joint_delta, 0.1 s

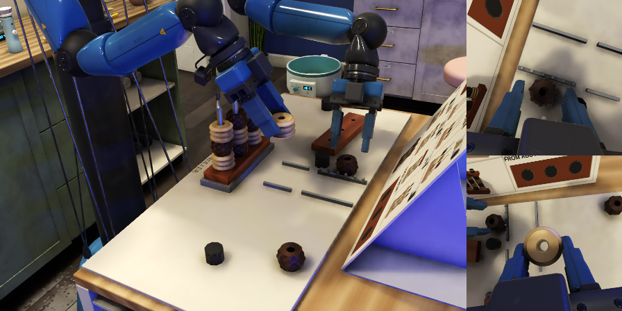R joints -15 19 98 6 -84 -4, 630 -49 174, 50 23 -84, 36 -93 -4, 44. L joints 2 32 57 31 -78 -73, 668 120 69, 21 -50 -84, -92 -38 0, 50. Torso joints 780. Base. Camera 1149 -620 559, -64 58 -50, 70 71 -7

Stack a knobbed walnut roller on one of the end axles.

R474461614487439541490 L500500501500500501500
